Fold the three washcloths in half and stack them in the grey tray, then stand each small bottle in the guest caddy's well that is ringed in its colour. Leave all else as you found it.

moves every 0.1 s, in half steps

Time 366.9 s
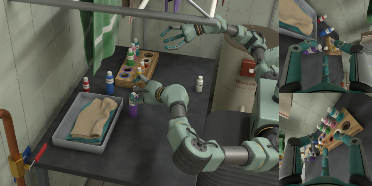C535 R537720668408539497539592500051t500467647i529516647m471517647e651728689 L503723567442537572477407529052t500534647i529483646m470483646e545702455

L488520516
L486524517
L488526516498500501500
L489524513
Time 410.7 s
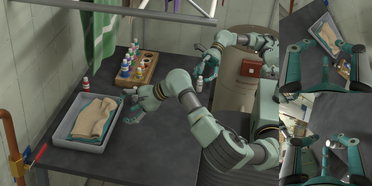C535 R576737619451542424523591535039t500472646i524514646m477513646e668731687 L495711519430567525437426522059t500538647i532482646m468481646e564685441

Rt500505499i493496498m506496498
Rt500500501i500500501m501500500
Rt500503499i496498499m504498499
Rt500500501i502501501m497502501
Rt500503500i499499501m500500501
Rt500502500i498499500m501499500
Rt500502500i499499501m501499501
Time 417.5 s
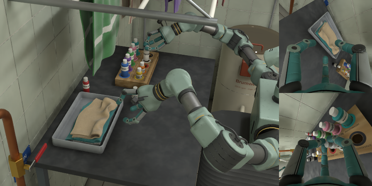C535 R514728670414549484549587504009t500492642i514504645m485504645e629726687 L495711519430567525437426522059t500538647i532482646m468481646e564685441

R501506497
R502510499
R502512499
R502512499
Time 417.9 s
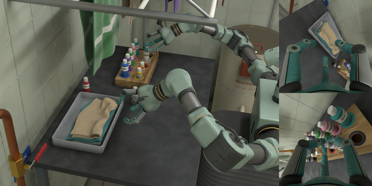C535 R514730670415550484550587504009t500492642i514504645m485504645e629726687 L495711519430567525437426522059t500538647i532482646m468481646e564685441

R502512499
R502510499
R502510499
R501508497
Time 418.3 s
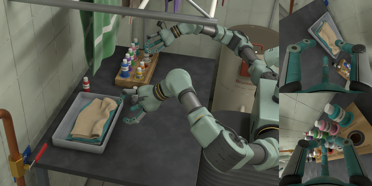C535 R514732670415550484550587504009t500492642i514504645m485504645e629727687 L495711519430567525437426522059t500538647i532482646m468481646e564685441

R501508497
R501508497
R502508499
R502508499
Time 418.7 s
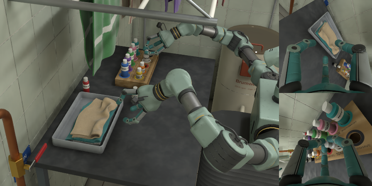C535 R513734670415550484550587504009t500492642i514504645m485504645e630728687 L495711519430567525437426522059t500538647i532482646m468481646e564685441

R502506499
hold
hold
hold
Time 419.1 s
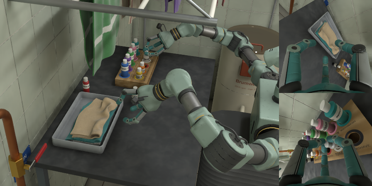C535 R514735670415550484550587504009t500492642i514504645m485504645e630728687 L495711519430567525437426522059t500538647i532482646m468481646e564685441

Rt500499500
R502494499t500497501i492499496m508499497
R502490499t500491503i500503499m501503500
R501488497t500489504i504506501m496506502
R501486497t500485503i510510502m490509502
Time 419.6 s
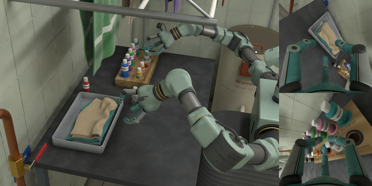C535 R514734670415550484550587504021t500482646i517508645m483508646e630728687 L495711519430567525437426522059t500538647i532482646m468481646e564685441

R501488497t500493502i506507502m494507502
R504486498t500492501i507506501m493506501
R506486499t500495500i504503500m496503500
R509484500i503501500
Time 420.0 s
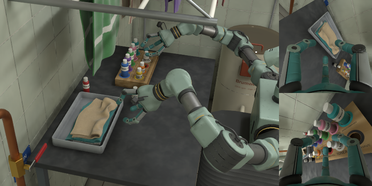C535 R514732670415550484550587504041t500472647i524515647m475515647e630728687 L495711519430567525437426522059t500538647i532482646m468481646e564685441

R512482501
R514478501
R517474502
R517474502
